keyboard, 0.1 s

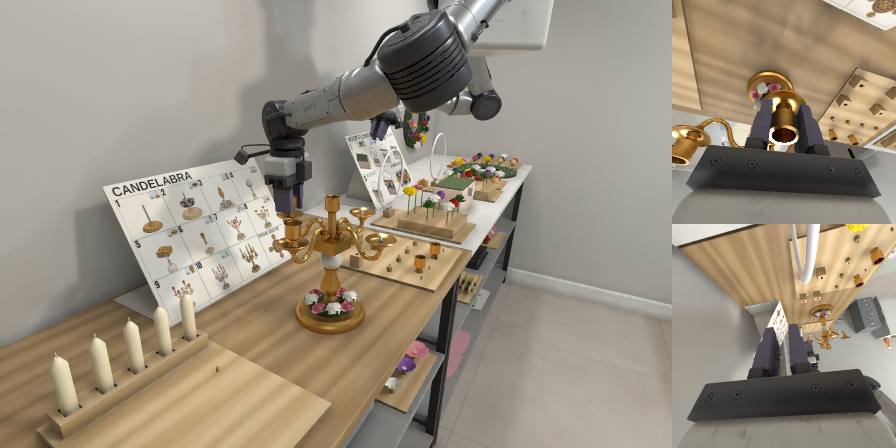R 138 172 1323, -29 82 -49, 85 0 -52, 15. L -92 252 801, 2 100 -1, 41 0 91, 30. Base. Camera 473, 1 34 94, 100 -2 0

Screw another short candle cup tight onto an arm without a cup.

L> z14
